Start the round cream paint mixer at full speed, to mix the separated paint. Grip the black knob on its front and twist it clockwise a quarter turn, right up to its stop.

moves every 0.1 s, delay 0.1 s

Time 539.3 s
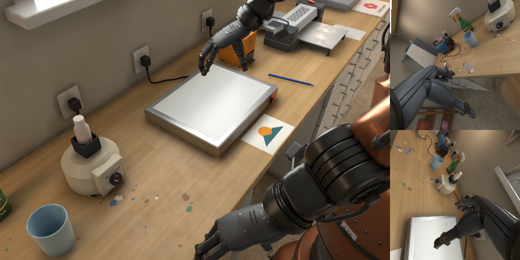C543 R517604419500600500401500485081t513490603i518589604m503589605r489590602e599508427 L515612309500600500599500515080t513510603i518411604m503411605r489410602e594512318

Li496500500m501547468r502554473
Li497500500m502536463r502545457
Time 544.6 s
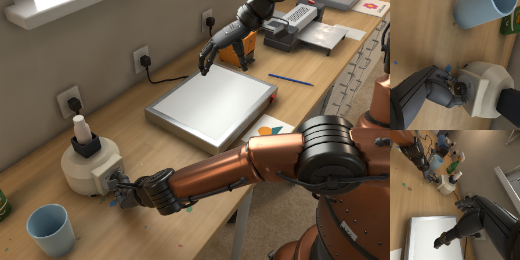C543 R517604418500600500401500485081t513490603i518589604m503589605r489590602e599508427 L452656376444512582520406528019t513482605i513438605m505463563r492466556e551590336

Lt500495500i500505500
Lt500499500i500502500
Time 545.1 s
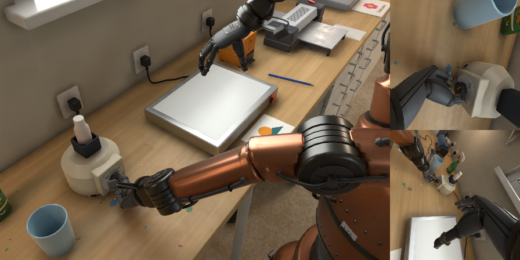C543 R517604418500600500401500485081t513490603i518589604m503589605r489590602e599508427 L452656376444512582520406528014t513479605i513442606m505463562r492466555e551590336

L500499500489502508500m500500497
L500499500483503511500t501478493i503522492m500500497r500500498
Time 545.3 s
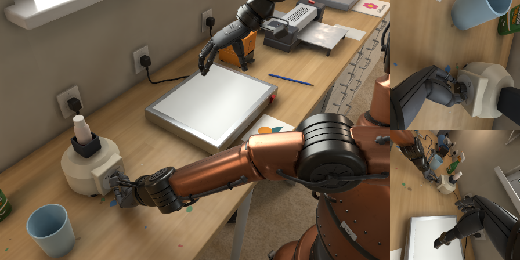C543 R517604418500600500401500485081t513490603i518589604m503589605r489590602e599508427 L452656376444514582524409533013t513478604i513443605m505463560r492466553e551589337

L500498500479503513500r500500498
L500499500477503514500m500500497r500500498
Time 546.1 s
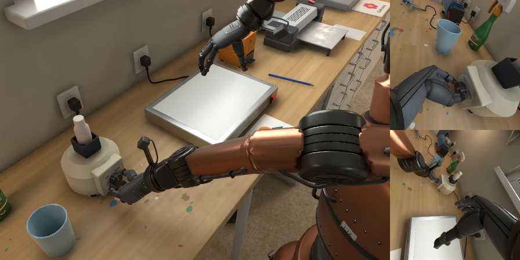C543 R517604419500600500401500485081t513490603i518589604m503589605r489590602e599508427 L452656376439543567555462574013t513479605i512443605m506463554r492466549e550584334

L502499502476501513500
L502499502476500513500
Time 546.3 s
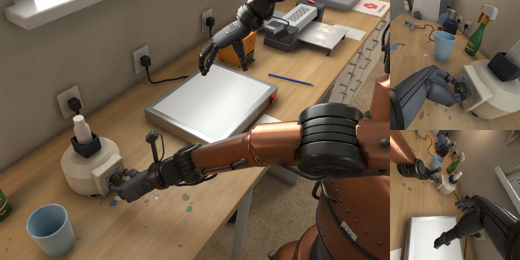C543 R517604418500600500401500485081t513490603i518589604m503589605r489590602e599508427 L452656376437547561558477578013t513479605i512443605m506462553r492465548e551585339

L502499502476500513500r500499499
L502500502476499513500
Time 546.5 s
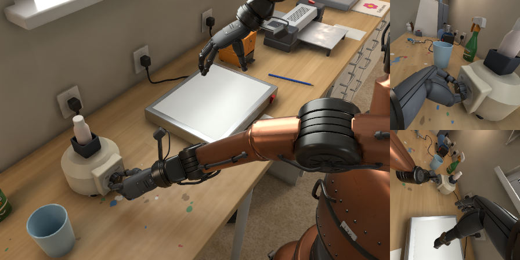C543 R517604418500600500401500485081t513490603i518589604m503589605r489590602e599508427 L452656376431552550560502580013t513479605i512443605m506462553r492465548e552586343

L502500502477499512500
L502500502479499511500
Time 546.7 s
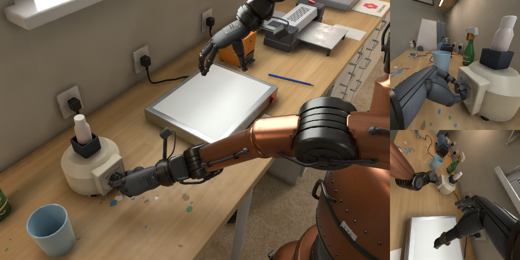C543 R517604419500600500401500485081t513490603i518589604m503589605r489590602e599508427 L452656376426553541558522578013t513479605i512443605m506462553r492464547e553589348

L501500502482499510500
L501500501486499508500
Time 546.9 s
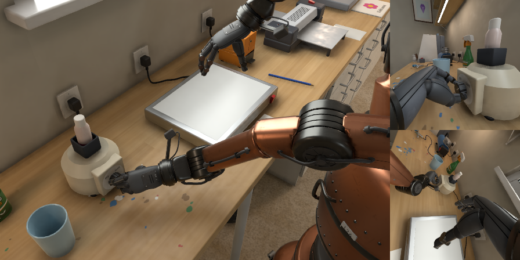C543 R517604419500600500401500485081t513490603i518589604m503589605r489590602e599508427 L452656377422553534557534575013t513479605i512443605m506462553r492464547e555594351

L501500501490499506500
L500500501495499503500
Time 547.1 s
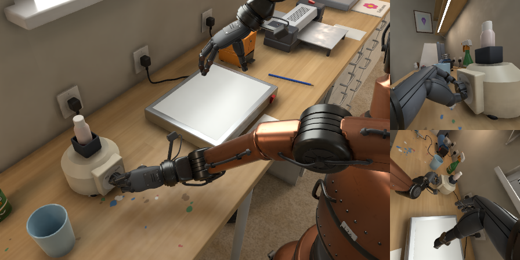C543 R517604418500600500401500485081t513490603i518589604m503589605r489590602e599508427 L453656377419552527553547570013t515478605i512443605m506462553r492464547e556598353

Lt497479493
L500499500
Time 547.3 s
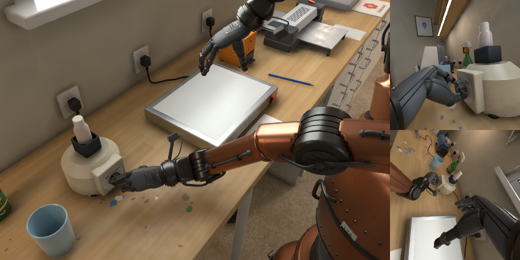C543 R517604418500600500401500485081t513490603i518589604m503589605r489590602e599508427 L453656377418551525552550569013t516478604i512442605m506462553r492464547e557600354

hold
hold
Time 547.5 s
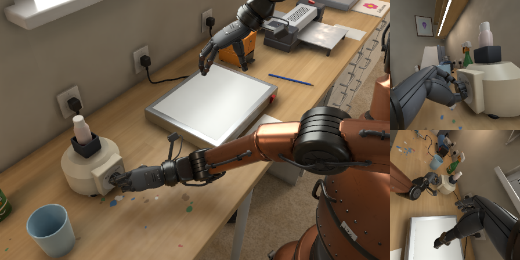C543 R517604418500600500401500485081t513490603i518589604m503589605r489590602e599508427 L453656377418551525552549569013t516478604i512442605m506462553r492464547e557600354

hold
Lt496479493i504523492
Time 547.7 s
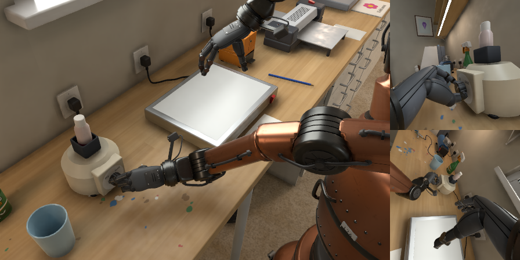C543 R517604419500600500401500485081t513490603i518589604m503589605r489590602e599508427 L453656377418551525552549569013t515478604i512442605m506462553r492464547e557599354

hold
hold
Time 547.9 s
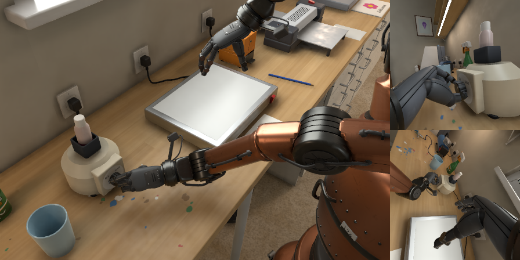C543 R517604418500600500401500485081t513490603i518589604m503589605r489590602e599508427 L453656377418551525552549570013t515478604i512442605m506462553r492464547e557599354

hold
Lt495480493
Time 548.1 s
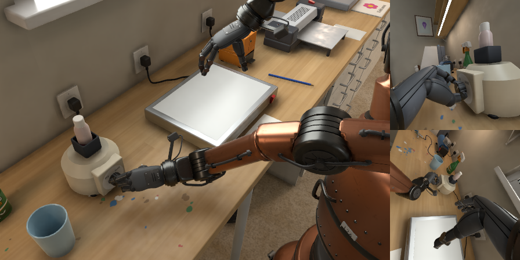C543 R517604419500600500401500485081t513490603i518589604m503589605r489590602e599508427 L453656377418551525552549570013t515478604i512442606m506462553r492464547e557599354

hold
hold
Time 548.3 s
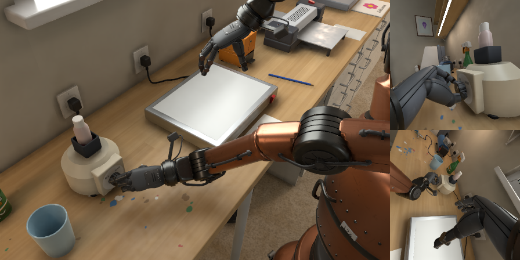C543 R517604419500600500401500485081t513490603i518589604m503589605r489590602e599508427 L453656377418551525552549570013t515478604i512442606m506462553r492464547e557599354

hold
hold
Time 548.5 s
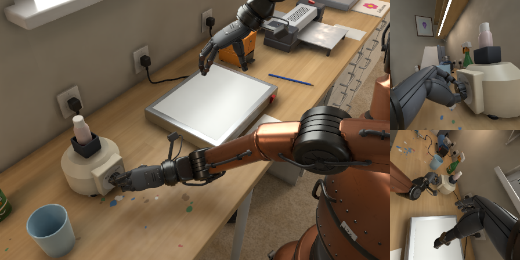C543 R517604419500600500401500485081t513490603i518589604m503589605r489590602e599508427 L453656377418551525552549570013t514478604i512442606m506462553r492464547e557599354

Lt497485496i503517495
Lt500496499i501505499
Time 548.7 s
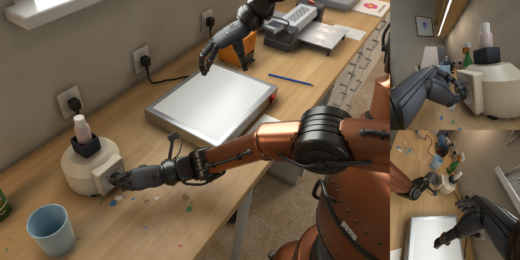C543 R517604419500600500401500485081t513490603i518589604m503589605r489590602e599508427 L453655377418551525552550570013t513478604i512442606m506462553r492464547e557599354

Lt501501500i500498500
Lt501503500i500496500
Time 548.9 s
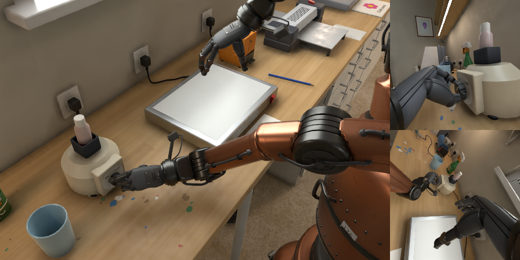C543 R517604419500600500401500485081t513490603i518589604m503589605r489590602e599508427 L453655377418551525552550570014t514479604i512442606m506462553r492464547e557599354

Lt500505500i500495500
L500500499t498517499i500484499m500501504r500501504
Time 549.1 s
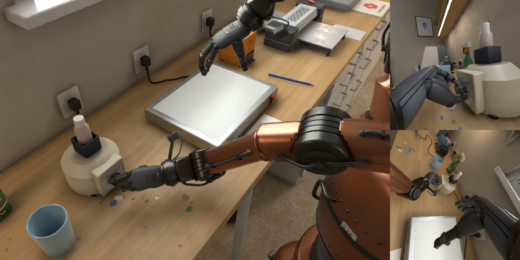C543 R517604419500600500401500485081t513490603i518589604m503589605r489590602e599508427 L453656377418551525552550569017t515481604i512439606m506462553r492464547e557600354

Lt498516500i500487500m500502506r500502505
Lt498511500i500491500m500501507r500502506
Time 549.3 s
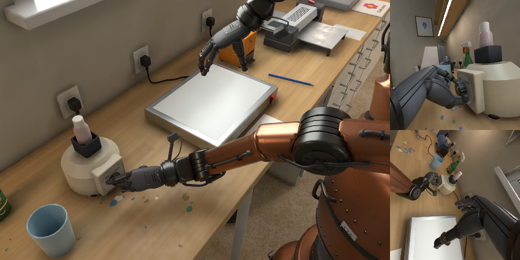C543 R517604418500600500401500485081t513490603i518589604m503589605r489590602e599508427 L453656376418551525552550569029t514489604i512431605m506463555r492465549e557600354

Lt499503500m500500505r500501505
Lm500499504
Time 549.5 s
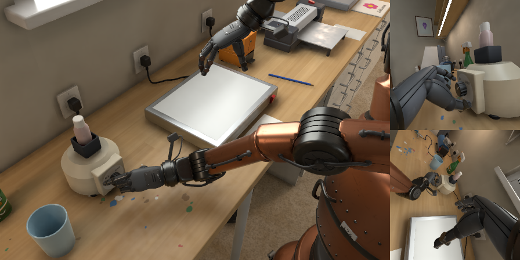C543 R517604418500600500401500485081t513490603i518589604m503589605r489590602e599508427 L453656376418551525552550569038t513495604i512426606m506464558r492466552e557600354

L502499499
L508499493r500500501
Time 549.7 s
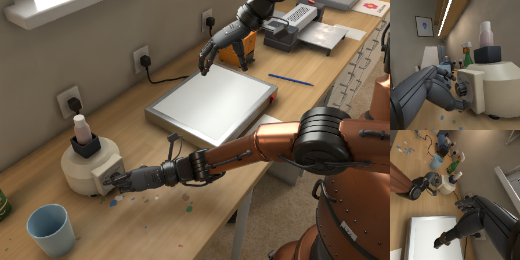C543 R517604418500600500401500485081t513490603i518589604m503589605r489590602e599508427 L453656376418551525552550569038t512495604i512426606m506463561r492466555e557600354

L516497486
L524492477
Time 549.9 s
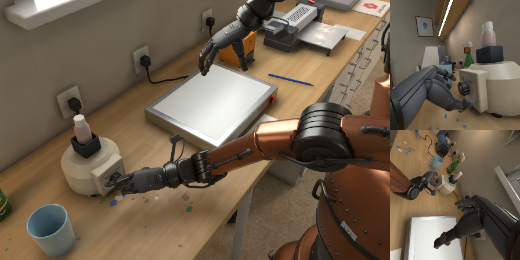C543 R517604419500600500401500485081t513490603i518589604m503589605r489590602e599508427 L455656375418551525552550569038t512495604i512426606m506463562r492466555e556597354

L527486469
L524478466
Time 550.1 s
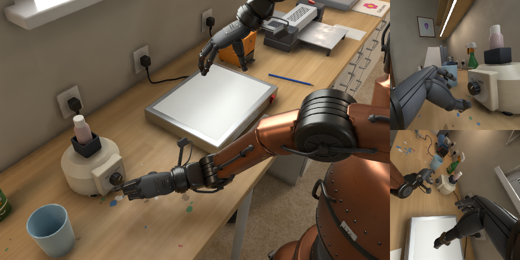C543 R517604419500600500401500485081t513490603i518589604m503589605r489590602e599508427 L460654369418551525552550569038t512495604i512426606m506463562r492466555e555589352

L518474467
L511475471
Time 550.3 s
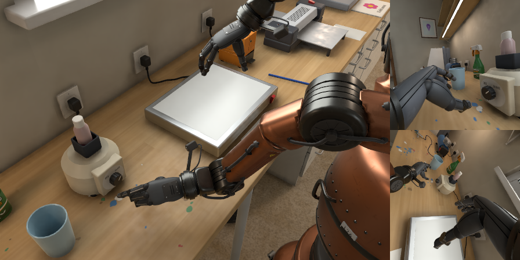C543 R517604418500600500401500485081t513490603i518589604m503589605r489590602e599508427 L464650364418551525552550569038t512495604i512426606m506463562r492466555e554579349

L505480478
L502489488
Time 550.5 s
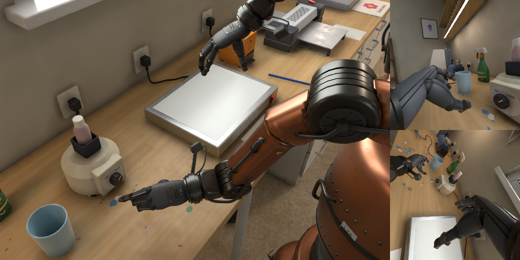C543 R517604418500600500401500485081t513490603i518589604m503589605r489590602e599508427 L467644356418551525552550569038t512495604i512426606m506463562r492466555e554571346

hold
hold
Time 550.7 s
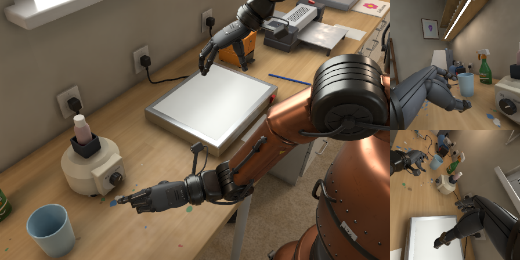C543 R517604418500600500401500485081t513490603i518589604m503589605r489590602e599508427 L468642354418551525552550569038t512495604i512426606m506463562r492466555e554568344

hold
hold
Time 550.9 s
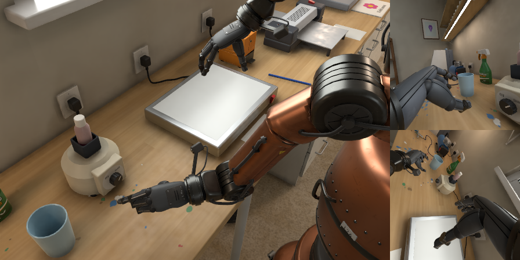C543 R517604419500600500401500485081t513490603i518589604m503589605r489590602e599508427 L467642354418551525552550569038t512495604i512426606m506463562r492466555e554568344

L500499500
hold
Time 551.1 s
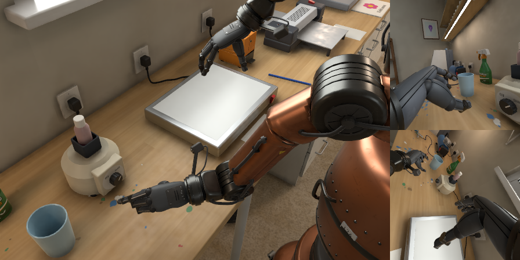C543 R517604418500600500401500485081t513490603i518589604m503589605r489590602e599508427 L467642354418551525552550569038t512495604i512426606m506463562r492466555e554568344

hold
hold
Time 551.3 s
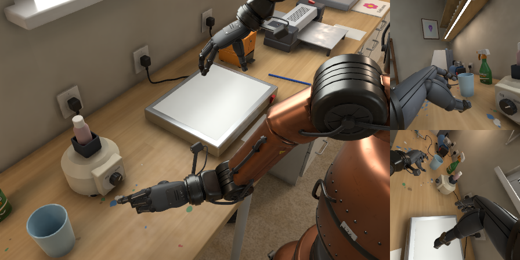C543 R517604418500600500401500485081t513490603i518589604m503589605r489590602e599508427 L467642354418551525552550569038t512495604i512426606m506463562r492466555e554568344

hold
hold
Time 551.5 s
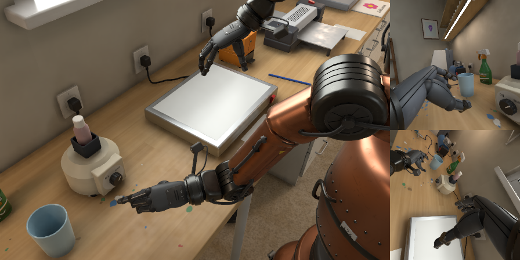C543 R517604418500600500401500485081t513490603i518589604m503589605r489590602e599508427 L467642354418551525552550569038t512495604i512426606m506463562r492466555e554568344

hold
hold
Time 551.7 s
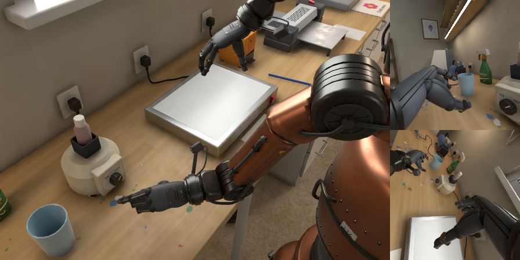C543 R517604418500600500401500485081t513490603i518589604m503589605r489590602e599508427 L467642354418551525552550569038t512495604i512426606m506463562r492466555e554568344

hold
hold
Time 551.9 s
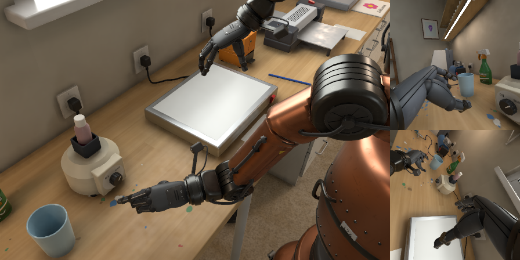C543 R517604418500600500401500485081t513490603i518589604m503589605r489590602e599508427 L467642354418551525552550569038t512495604i512426606m506463562r492466555e554568344

hold
hold
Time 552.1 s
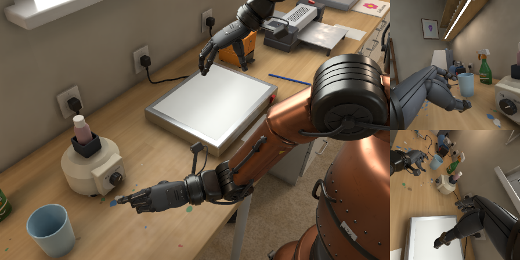C543 R517604418500600500401500485081t513490603i518589604m503589605r489590602e599508427 L467642354418551525552550569038t512495604i512426606m506463562r492466555e554568344

hold
hold
